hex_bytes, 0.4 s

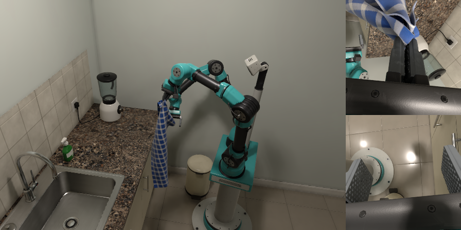R 52 1127 1594, -7 68 -73, -100 -1 9, 94. L -10 741 1300, -42 91 7, -91 -42 -3, 4. Camera 2135, 3 55 84, 100 -5 0

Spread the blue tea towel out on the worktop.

800800800800800800000800800800800800800FF9
